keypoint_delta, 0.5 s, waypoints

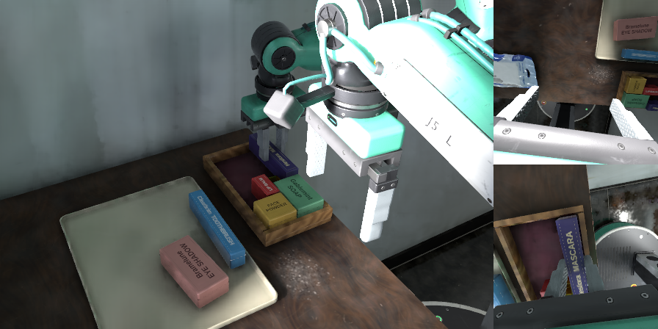R 49 564 791, 0 100 0, 88 0 48, 25. L 109 379 445, 0 100 0, -39 0 92, 110. Camera 620, 0 60 80, 100 0 0

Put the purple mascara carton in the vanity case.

R500510500522500513478500488 L500500500500500500500500500
